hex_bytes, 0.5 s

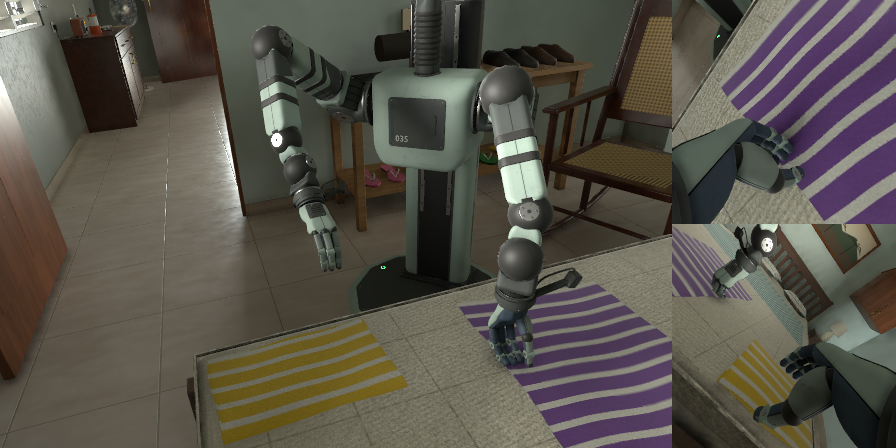R -44 500 799, 9 97 -24, 29 -26 -92, 60, tips 12 3 104, 18 76 105, 3 76 105, -10 76 102. L 287 615 618, 18 82 -54, 24 -57 -78, 20, tips 12 -23 104, 17 -56 105, 3 -55 105, -11 -56 102. Camera 636, -3 47 88, 100 7 0

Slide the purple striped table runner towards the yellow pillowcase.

80080080080080080042380080080080080080080080080080080080040280F803800800800B4F8008008008008008007FC7EC807800800800
